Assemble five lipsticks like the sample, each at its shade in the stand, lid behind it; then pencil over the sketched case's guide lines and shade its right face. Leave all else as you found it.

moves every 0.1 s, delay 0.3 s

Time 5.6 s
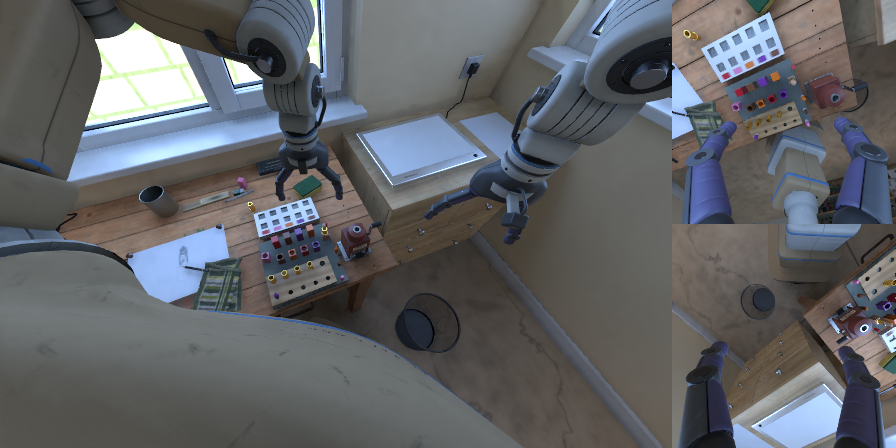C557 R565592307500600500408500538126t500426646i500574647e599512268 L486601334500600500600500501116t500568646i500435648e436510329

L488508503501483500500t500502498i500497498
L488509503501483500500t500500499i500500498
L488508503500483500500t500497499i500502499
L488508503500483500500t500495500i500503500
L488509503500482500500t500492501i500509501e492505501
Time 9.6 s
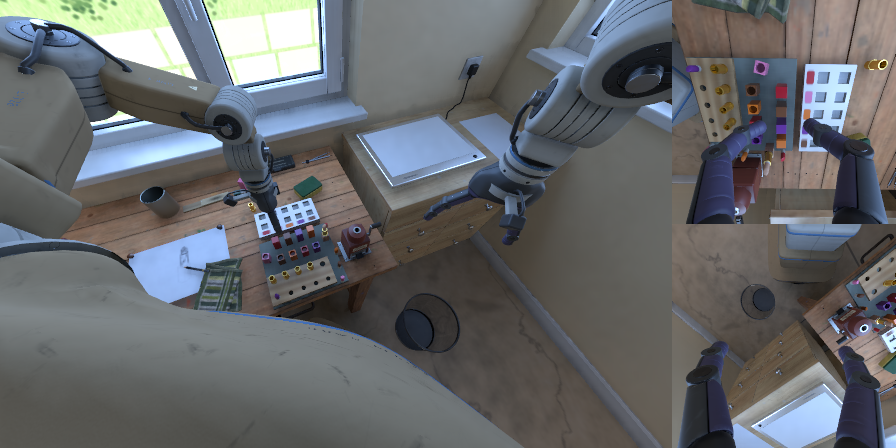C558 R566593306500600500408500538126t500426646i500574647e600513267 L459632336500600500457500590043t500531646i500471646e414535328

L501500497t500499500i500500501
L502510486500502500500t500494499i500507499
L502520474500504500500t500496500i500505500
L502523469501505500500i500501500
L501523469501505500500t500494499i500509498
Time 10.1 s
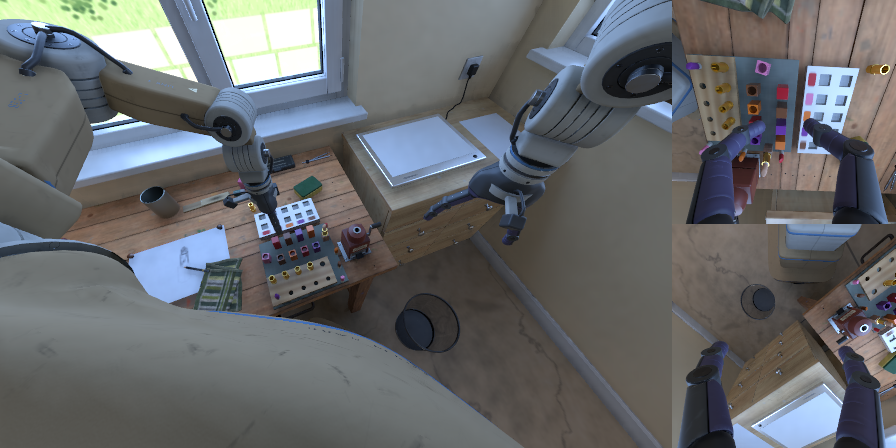C558 R566593306500600500408500538126t500426646i500574647e600513267 L459633335500600500456500590043t500530646i500471647e413535328

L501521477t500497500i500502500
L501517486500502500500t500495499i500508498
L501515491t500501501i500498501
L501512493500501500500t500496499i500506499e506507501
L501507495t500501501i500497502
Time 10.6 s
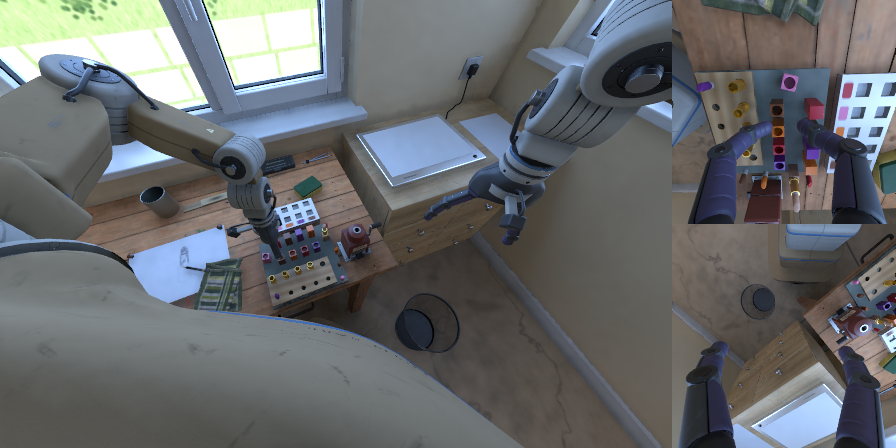C558 R566593306500600500408500538126t500426646i500574647e600513267 L459645322500600500463500593028t500523645i500479646e416544329

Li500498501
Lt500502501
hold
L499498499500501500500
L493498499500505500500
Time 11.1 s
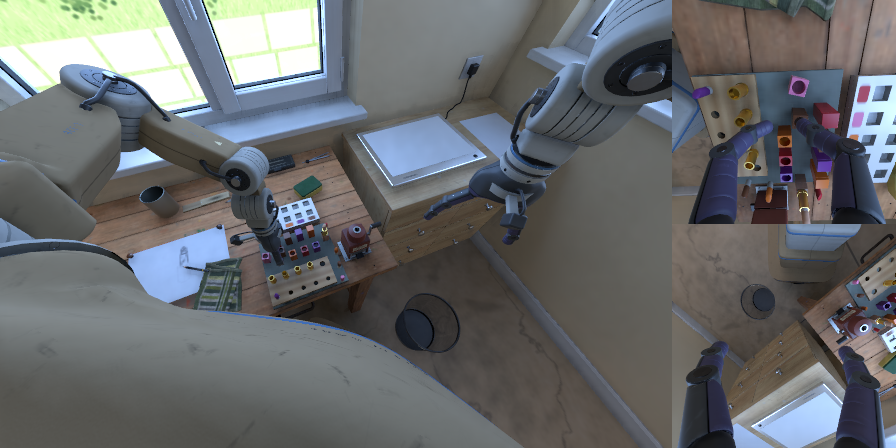C557 R565592307500600500408500538126t500426646i500574647e599513268 L459650320500600500464500593027t500523646i500479647e417547330

L487497500500509500500
L484496500500512500500
L482497499500512500500
L482501499501511500500
L482504500501511500500
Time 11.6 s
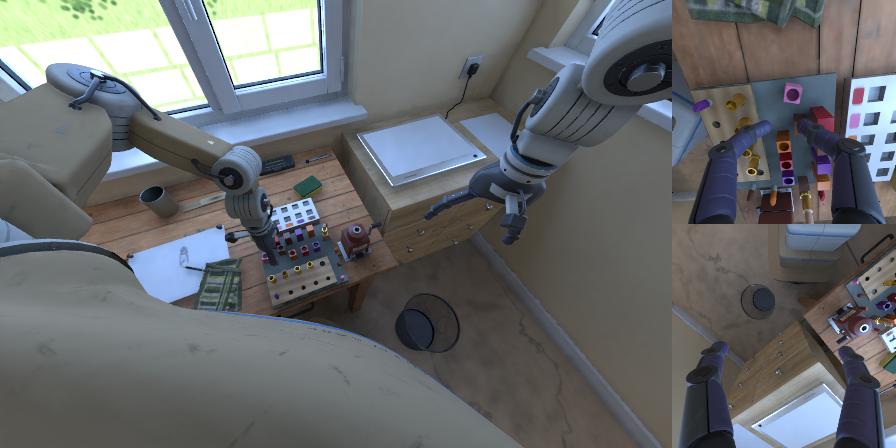C557 R565592307500600500408500538126t500426646i500574647e599513268 L455649321500600500473500596028t500523646i500478647e414547329

L489502499
L496500499500502500500
hold
hold
L501502498
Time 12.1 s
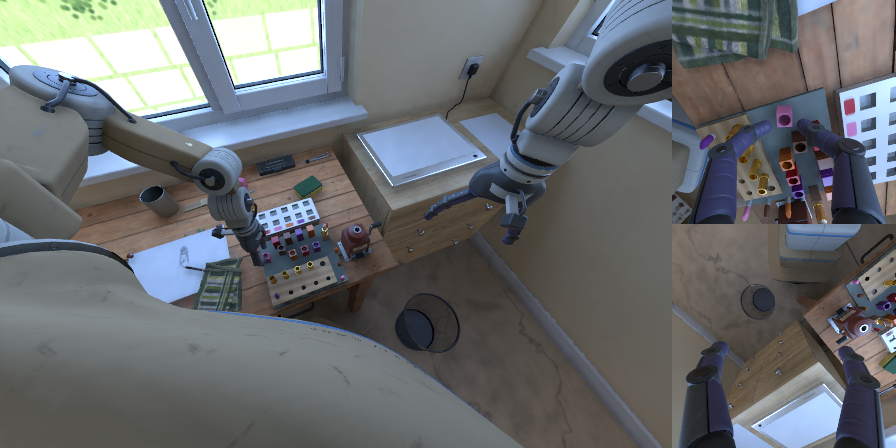C557 R565592307500600500408500538126t500426646i500574647e599513268 L448650321500600500490500599028t500523646i500478647e406546326

L501506498
L501507499
L501507499
L501508499
L501507499
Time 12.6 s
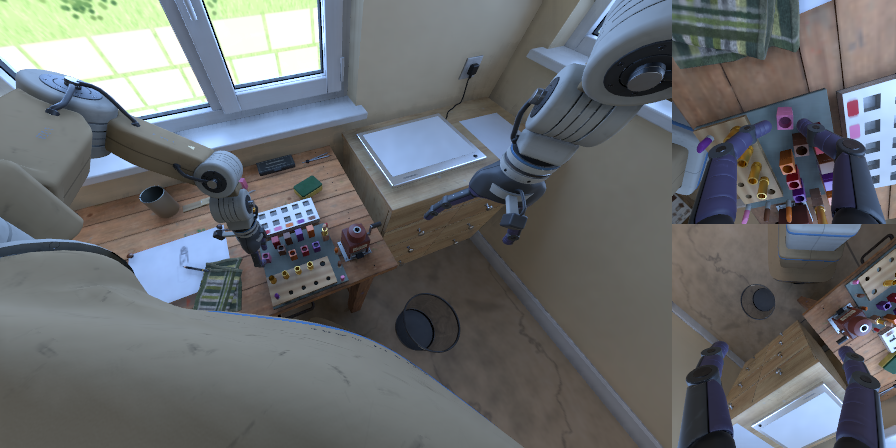C557 R565592307500600500408500538126t500426646i500574647e599513268 L448653321500600500490500599028t500523646i500478647e406547326

L501503499
L501500499500500500500
hold
Lt500495500i500505500
hold
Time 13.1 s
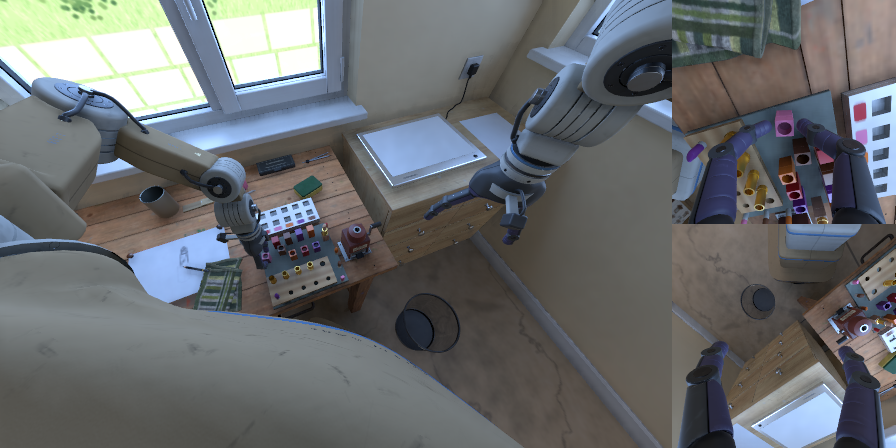C557 R565592307500600500408500538126t500426646i500574647e599513268 L448656321500600500490500599028t500523646i500478647e407550326

Lt500495500i500505500
Lt500495500i500505500
Lt500495500i500505500
Lt500497499i500505499
Lt500493497i500512495
Lt500488494i500519491
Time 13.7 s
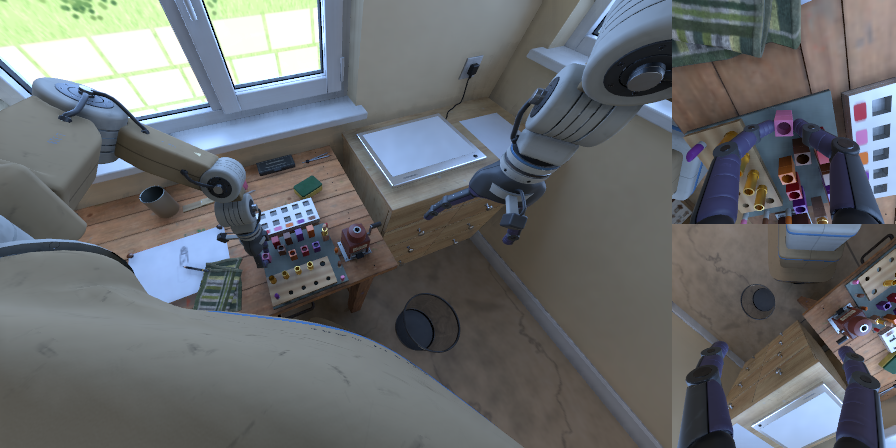C558 R566592306500600500408500538126t500426646i500574647e600513267 L448656320500600500489500599018t500517647i500483647e408550325

Lt500487494i500519491
Lt500486495i500520492
Lt500486495i500519492
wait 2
L501489499
L501480499
L501476499
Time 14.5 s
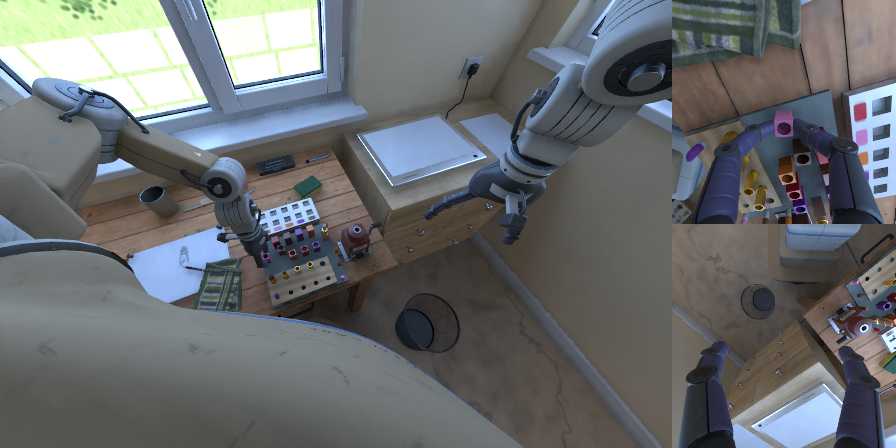C557 R565592307500600500408500538126t500426646i500574647e599513268 L448656321500600500490500599015t500516646i500484646e408550326

L500476499e499484502
L500476501
L501478506500498501500
L501485517500496501500
L501493527499494500500
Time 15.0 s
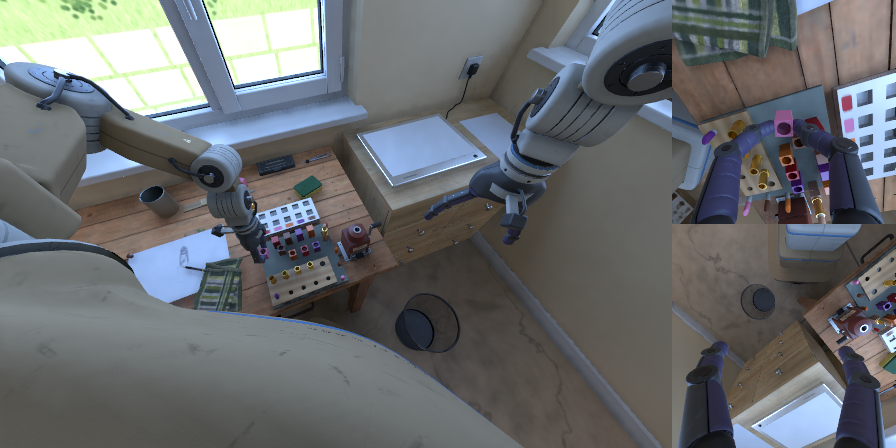C557 R565592307500600500408500538126t500426646i500574647e599513268 L448647321500600500490500599015t500516646i500484646e406544326

L502498532499492500500
L502499533500492500500
L503498533501492500500
L503498533501492500500
L502499533501493501500
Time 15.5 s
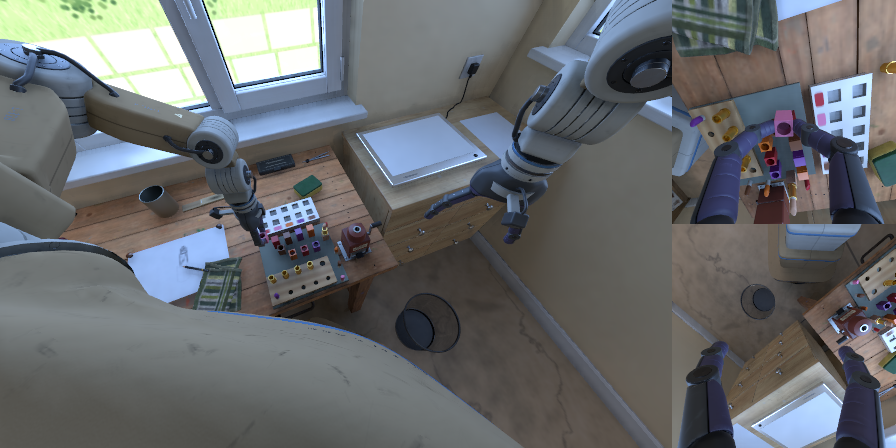C557 R565591307500600500408500538126t500426646i500574647e599512268 L448641332500600499481501598015t500516646i500484646e406539327

L502501531501493501500
L503508523501495500500
L502515514501497500500
L501519506501498500500e513511503
L501519500
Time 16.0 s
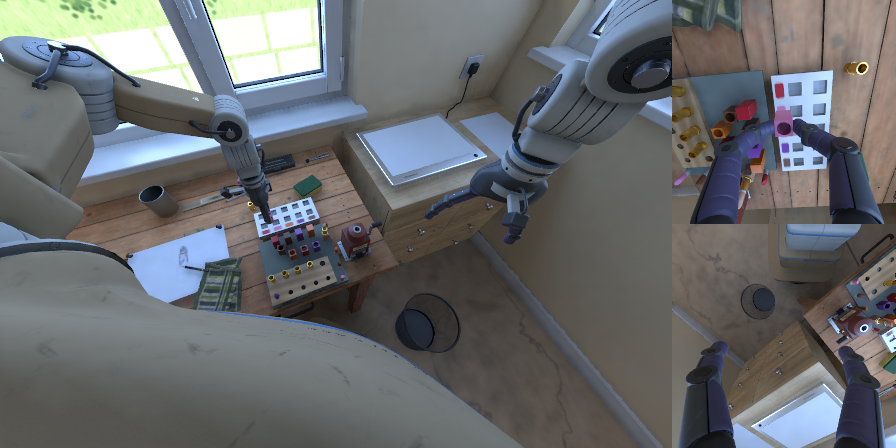C557 R565591307500600500408500538126t500426646i500574647e599512268 L450641350499600499467501595015t500516646i500484646e412539329

L501511498
L501502499
hold
hold
hold
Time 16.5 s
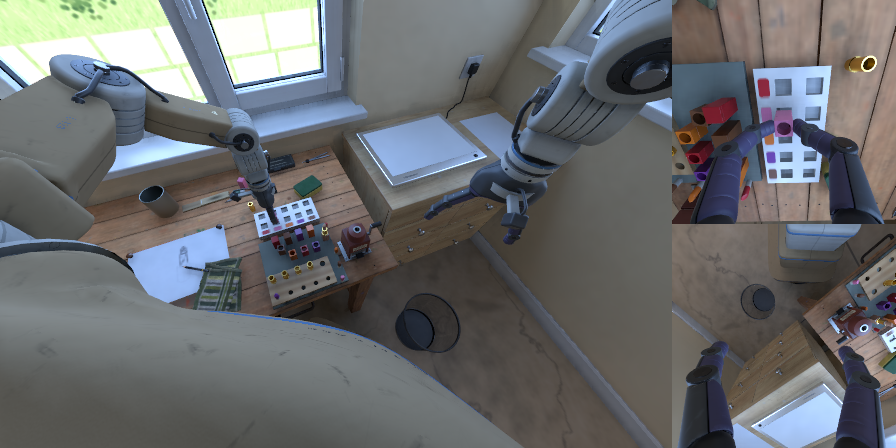C557 R565592307500600500408500538126t500426646i500574647e599513267 L450651354499600499464501593015t500516646i500484646e417545330

L500500498500501500500
L499501497500502500500
hold
L500500498
L500502499
L500503499
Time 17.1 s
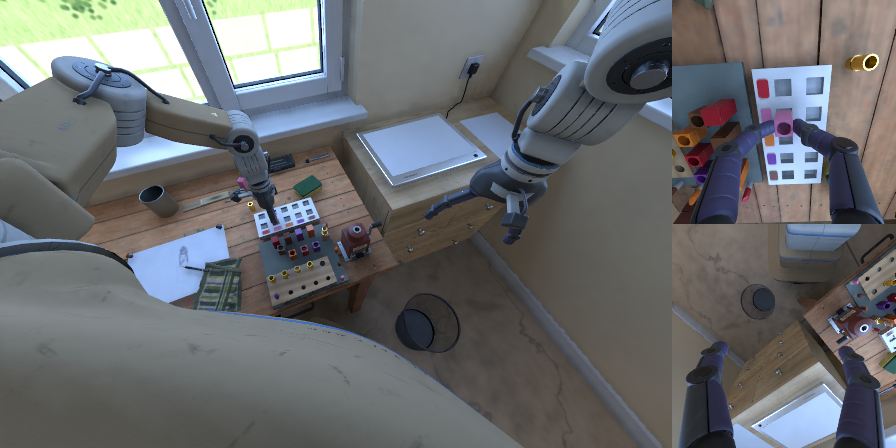C557 R565592307500600500408500538126t500426646i500574647e599513268 L450652354500600499466500594015t500516646i500484646e417545330

L500502498
L500502498
L500503498
L500498498
L500497498
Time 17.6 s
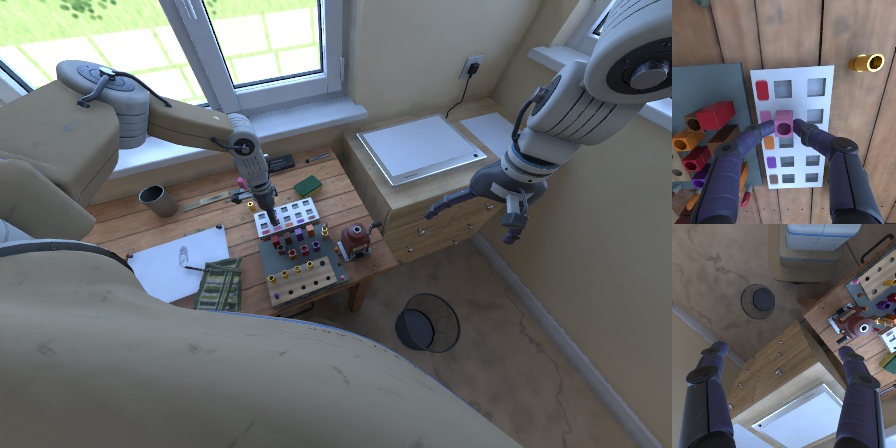C557 R565592307500600500408500538126t500426646i500574647e599513268 L450653354500600500466500594015t500516646i500484646e417546330

hold
hold
hold
hold
hold
L501497500501499500500
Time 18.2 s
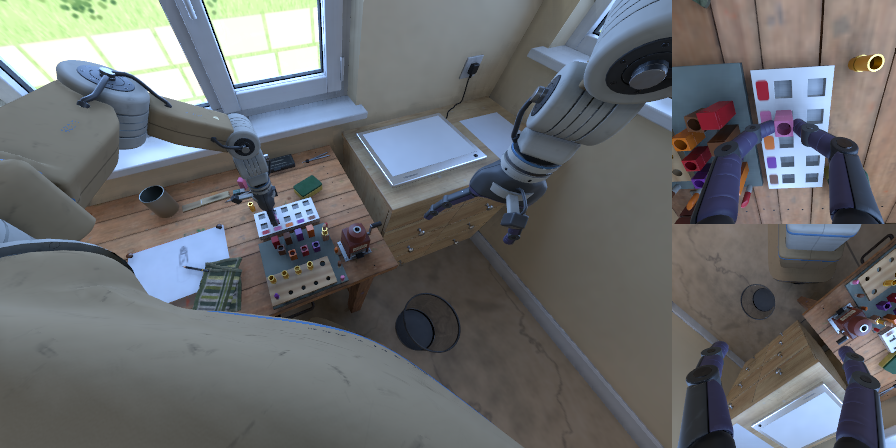C557 R565592307500600500408500538126t500426646i500574647e599513268 L450653354500600500466500594015t500516646i500484646e417546330

hold
hold
L500499499
L500501499
L500503498
L501504498
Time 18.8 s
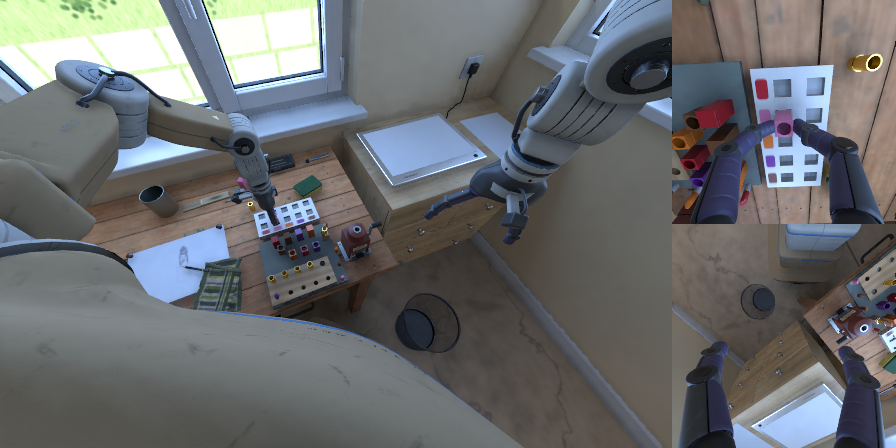C557 R565592307500600500408500538126t500426646i500574647e599513268 L450653354500600500465500594015t500516646i500484646e417546330

L501503498
L501503499
L501503499
L501503499
L500498499
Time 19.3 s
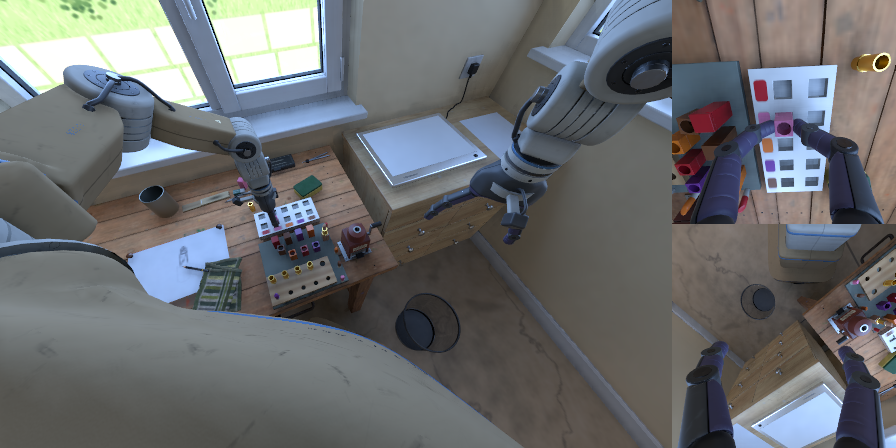C557 R565592307500600500408500538126t500426646i500574647e599513267 L450655354500600500465500594015t500516646i500484646e418548330

hold
hold
L501498498
hold
hold
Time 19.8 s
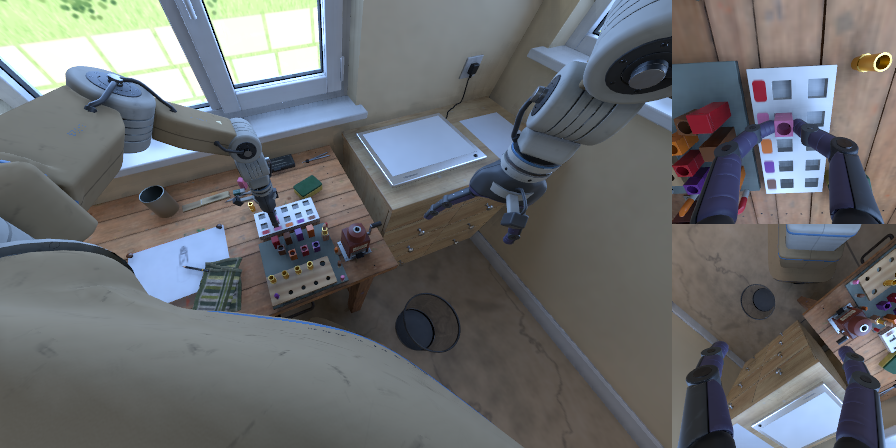C557 R565592307500600500408500538126t500426646i500574647e599513268 L450656355500600500465500594015t500516646i500484646e418548330

Lt500493497i500510497
Lt500499500i500501500
Lt500502500i500498500
Lt500504500i500496500
Lt500506500i500494500
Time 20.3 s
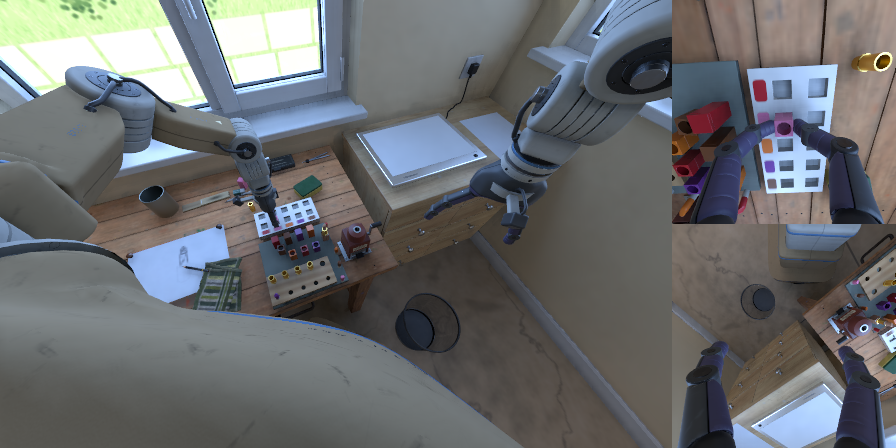C557 R565592307500600500408500538126t500426646i500574647e599513268 L450656354500600500465500594016t500517646i500484646e418548330

hold
Li500497500
hold
hold
Lt500499500
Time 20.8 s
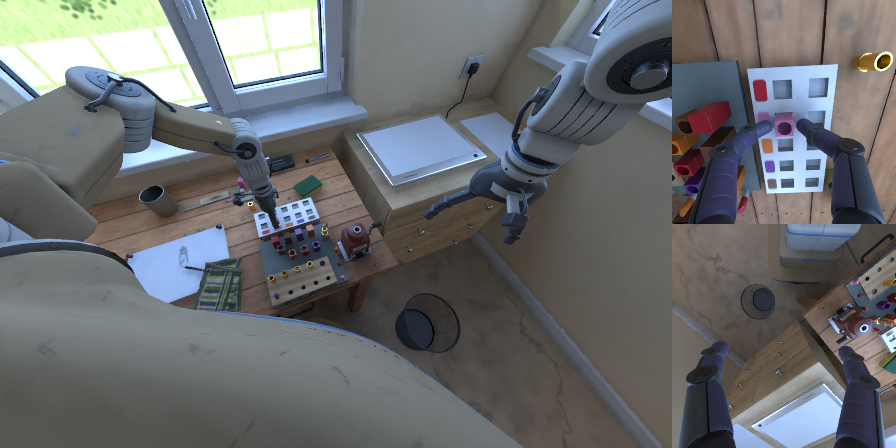C557 R565592307500600500408500538126t500426646i500574647e599513268 L450656354500600500465500594029t500523646i500478647e418548330

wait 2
L500489499
L500479499
L500477497500502500500
L501479496500505500500
L502485493500510500500
L503490491499515501500
L504494489499517501500
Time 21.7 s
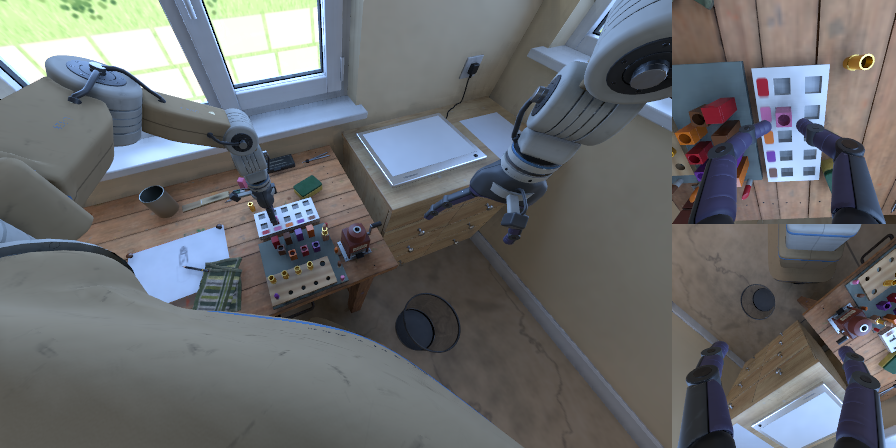C557 R565592307500600500408500538126t500426646i500574647e599512267 L450649354500600501466499594029t500523646i500478647e416544330

L504495489500517500500
L503497489500517500500
L503498489500518500500
L504498489500518500500
L504499489500517500500
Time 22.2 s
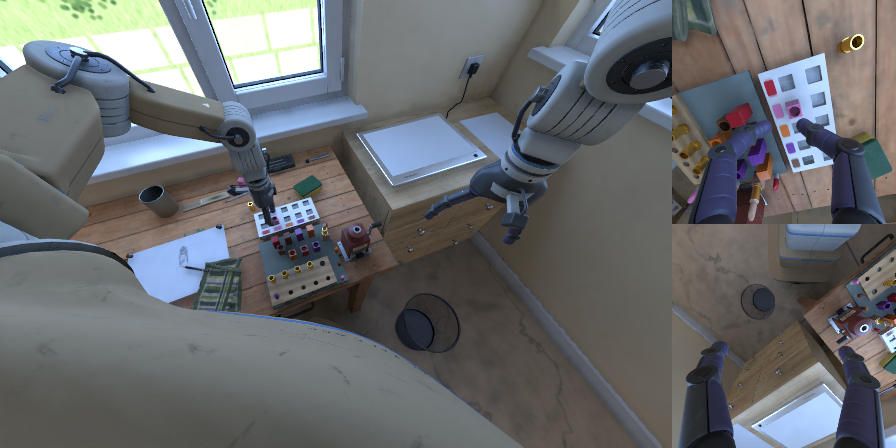C557 R565592307500600500408500538126t500426646i500574647e599513268 L452645350500600500492500600029t500523646i500478647e414541330

L503499489500517500500
L503498489500517500500e500503500
L503498490500517500500
L503499490500518500500
L504498490500517500500
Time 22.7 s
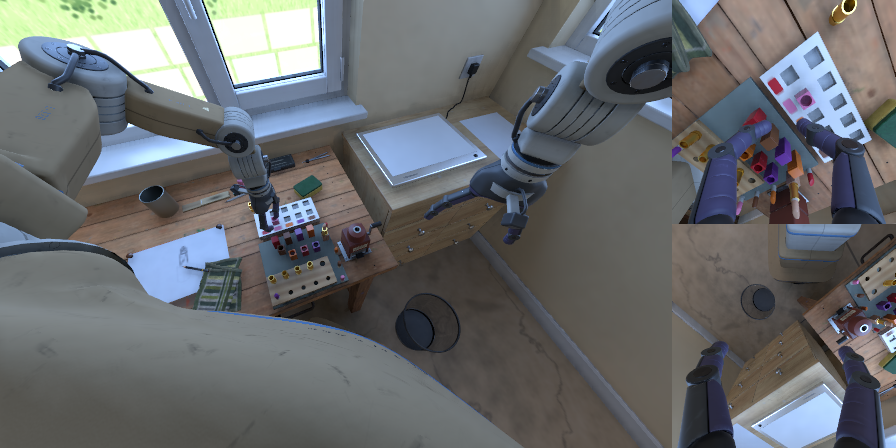C557 R565592307500600500408500538126t500426646i500574647e599513268 L453645345500600501524499597029t500523646i500478647e414540330

L504498489500517500500
L504498490500517501500
L503498490500518501500
L503498489500518500500
L503499489500517500500
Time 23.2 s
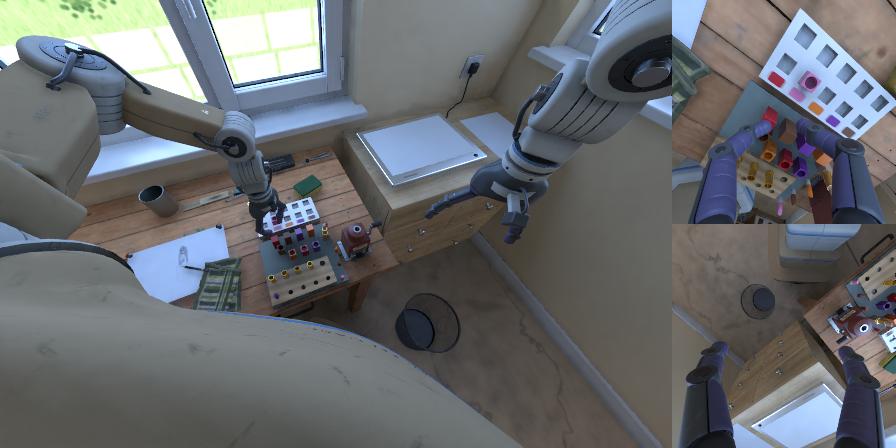C557 R565591307500600500408500538126t500426646i500574647e599512268 L455644340500600501554499584029t500523646i500478647e414540330

L503499490500517500500e501505500
L504499490500517500500
L504499489499517500500
L504499489500517500500
L504500489500518500500
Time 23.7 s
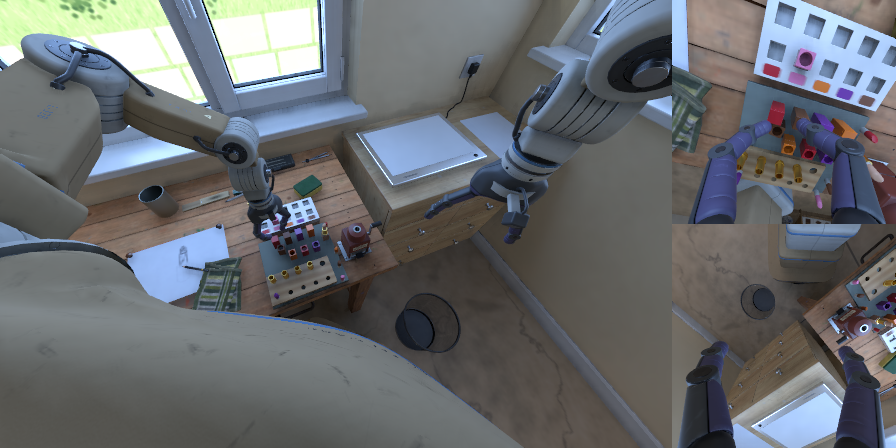C557 R565591307500600500408500538126t500426646i500574647e599512268 L456644336499600501576500564029t500523646i500478647e415540330

L503501489500517500500
L503504490500516500500
L503506491500515500500
L502504494500509500500
hold
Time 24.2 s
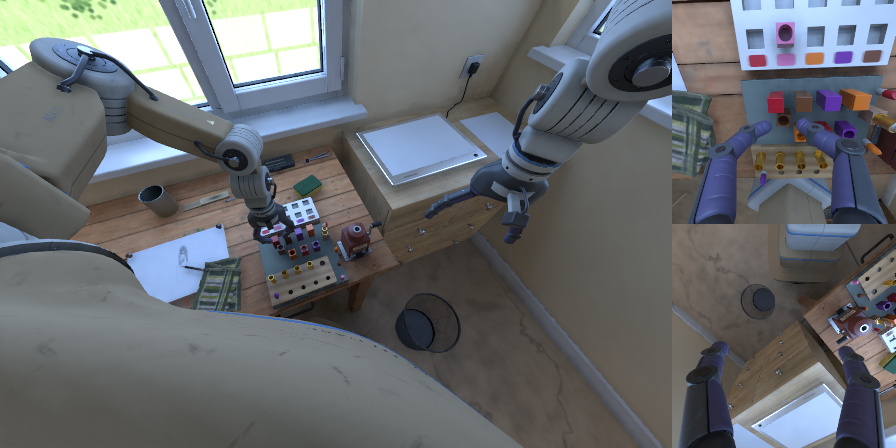C557 R565591307500600500408500538126t500426646i500574647e599512268 L458645331500600500593500536029t500523646i500478647e416541330

hold
hold
L500504499
L500509499500499500500
L501511498500498500500
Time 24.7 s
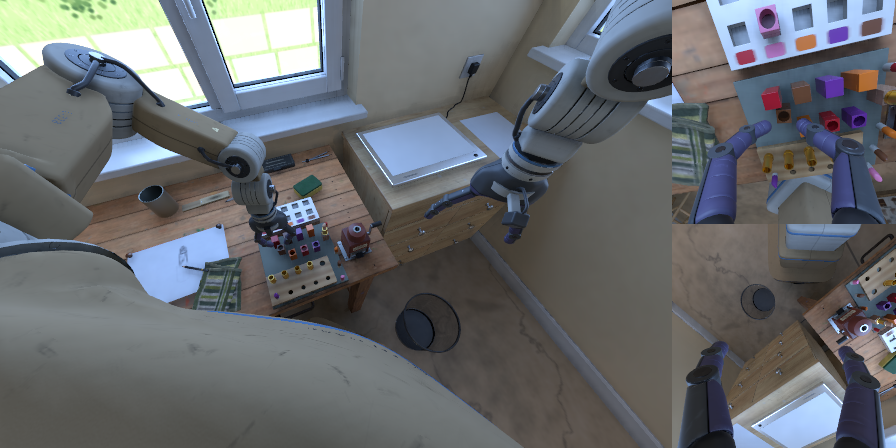C557 R565591307500600500408500538126t500426646i500574647e599512268 L459647328500600500598500520029t500523646i500478647e418542331

L501511498500498500500
L500511499500498500500
L500511500501498500500
L500506499
hold
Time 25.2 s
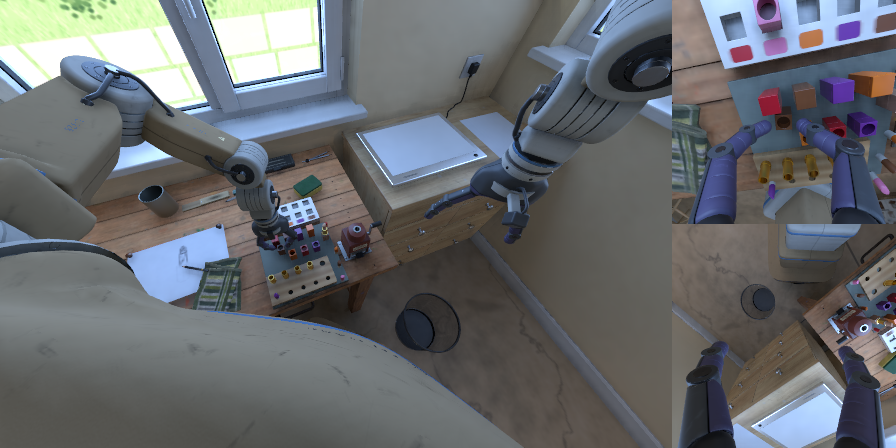C557 R565591307500600500408500538126t500426646i500574647e599512268 L459652328500600500598500522029t500523646i500478647e419545331

L500498499500500500500
Lt500494500i500505500
hold
Lt500494500i500505500
Lt500494500i500505500
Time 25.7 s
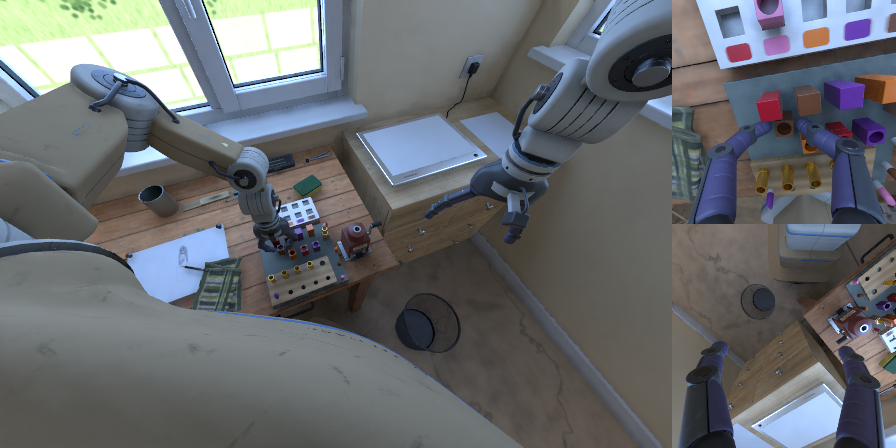C557 R565591307500600500408500538126t500426646i500574647e599512268 L459655328500600500597500524028t500523646i500478647e419548330

Lt500498499i500501499
Lt500494497i500509497
Lt500490495i500516493
Lt500487494i500520491
Li500520492
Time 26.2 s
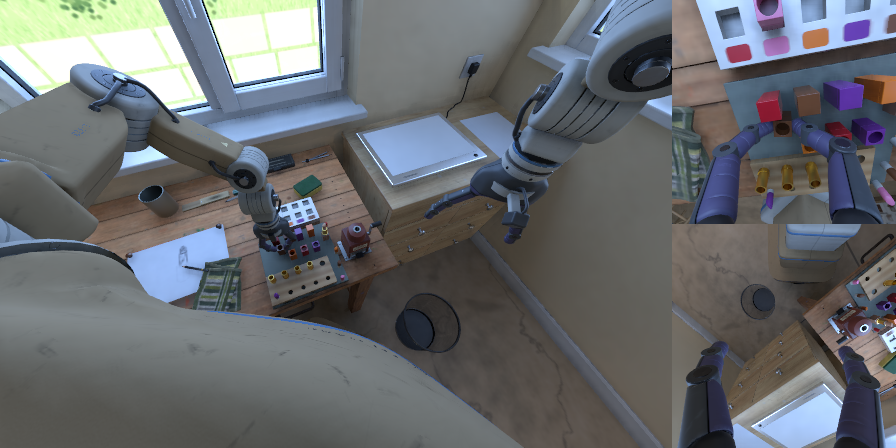C557 R565591307500600500408500538126t500426646i500574647e599512268 L459655328500600500597500524018t500516647i500481647e419548330

L501497499
L500489499i500519493
L500480499
L500476499
L501476498
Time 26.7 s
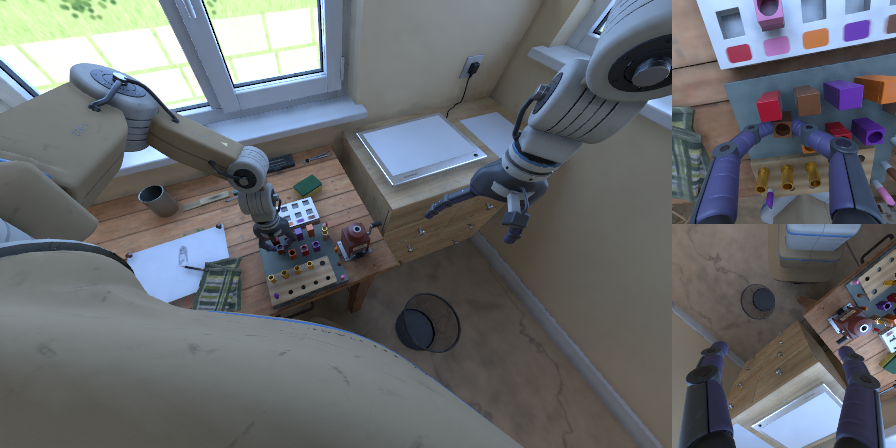C557 R565591307500600500408500538126t500426646i500574647e599512268 L459655328500600500597500524015t500515646i500483646e419548330

L501476499500498500500
L502478502500495501500
L505485507500490501500
L507493511500485500500
L507497512500483500500
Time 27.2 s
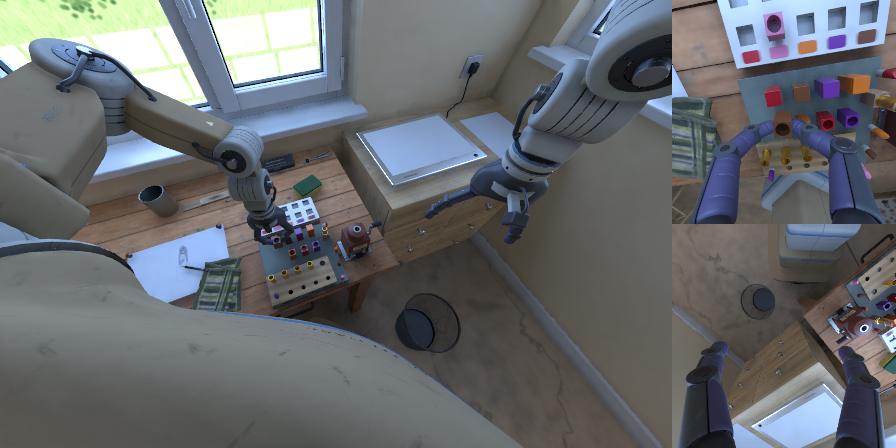C557 R565591307500600500408500538126t500426646i500574647e599512268 L459643328500600501597500526015t500515646i500483646e416540330

L507498513500482500500e510498503
L507498512500482500500
L508498512500482500500
L507498513500482500500
L507499513500482500500
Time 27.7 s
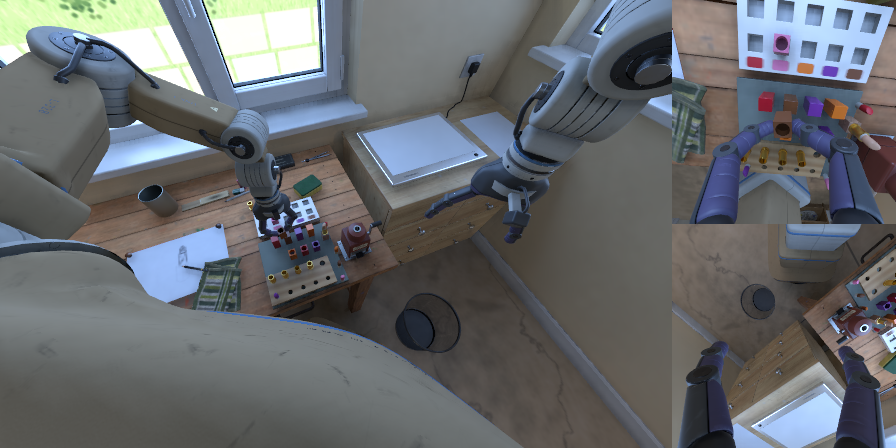C557 R565591307500600500408500538126t500426646i500574647e599512267 L462640335500600500585500552015t500515646i500483646e419538331

L507499512501482500500
L507498512501482500500
L507498512501482500500
L508499513500482500500
L507499512500482500500
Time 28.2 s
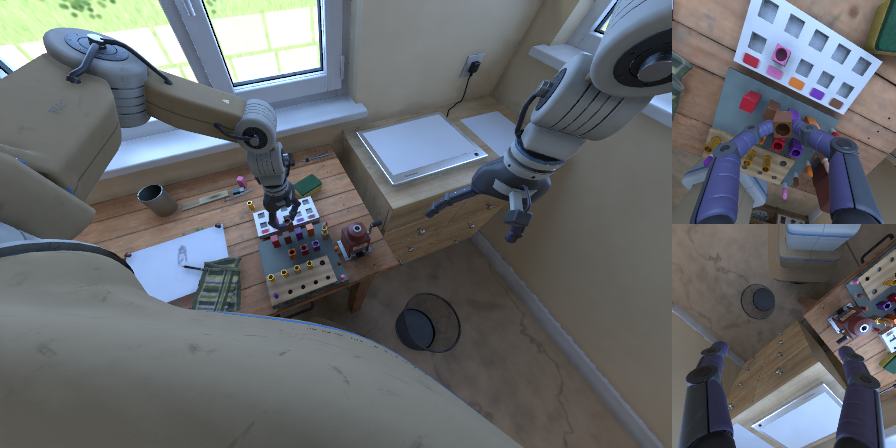C557 R565590307500600500408500538126t500426646i500574647e599512267 L466639342500600500563500578015t500515646i500483646e423538332

L507499512501482500500
L507498512501482500500
L507498512501483500500
L507498513501483500500
L507498513500482500500
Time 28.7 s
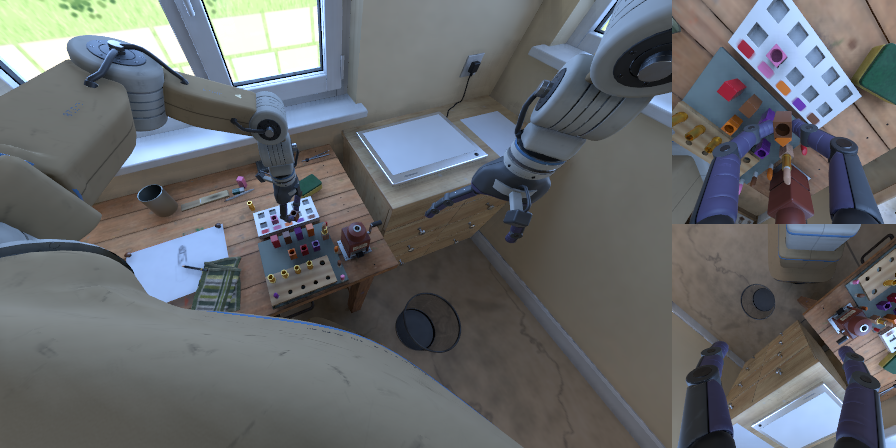C557 R565590307500600500408500538126t500426646i500574647e599512267 L470639350499600500533500595015t500515645i500483646e427540333

L507498512500482500500
L507498512501482500500
L508499512501482500500
L508499513501482500500
L507500512501483500500
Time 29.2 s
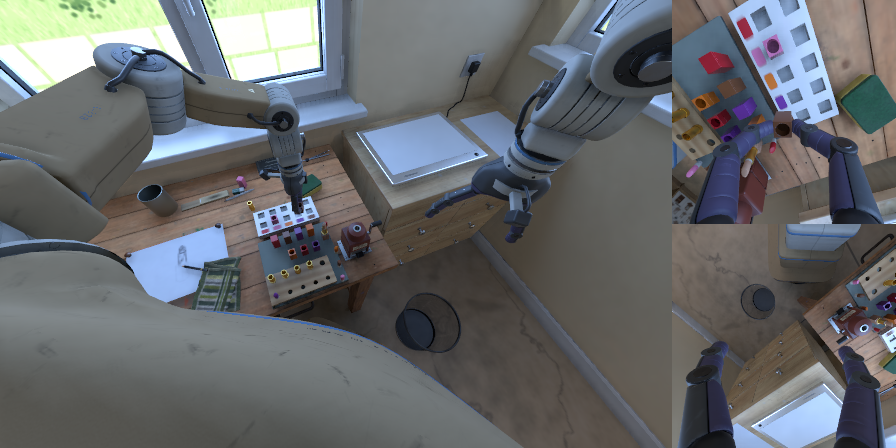C557 R565590307500600500408500538126t500426646i500574647e599512267 L473639357499600500500500600015t500515645i500483646e433542333

L507503511501483499500
L504511507501488500500
L502517503500494500500e519512495
L501520501
L500519500501499500500
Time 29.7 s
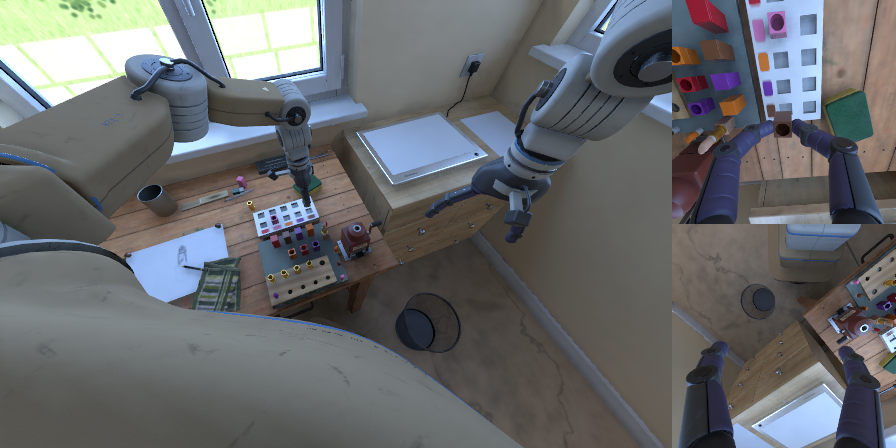C557 R565590307500600500408500538126t500426646i500574647e599512267 L477641364500600500468500595015t500515645i500483646e441545333

L499513498
hold
hold
hold
hold
